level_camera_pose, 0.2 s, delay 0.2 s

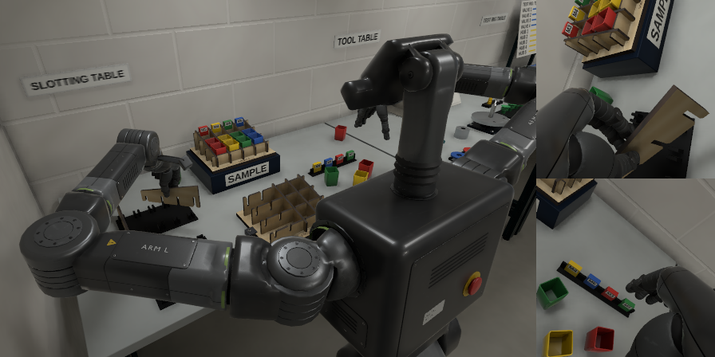R 319 430 974, 0 100 0, -54 0 84, 96, tips 15 -12 123, 21 106 124, 4 106 125, -13 107 122, -28 104 102. L -279 515 765, -17 98 5, -23 1 -97, 0, tips 15 -39 124, 24 -55 125, 6 -54 125, -10 -42 56, -22 -41 51. Base. Camera 634, -1 53 85, 100 1 0
R580607493500600500446500584096t500500500i500500500m500500500r500500500l500500500 L430629441483598505477501403000t500500500i500500500m500500500r500500500l500500500 B500500500

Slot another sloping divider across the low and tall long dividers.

L440627441482598500509502400000t502477490i498511495m500511494r499500499
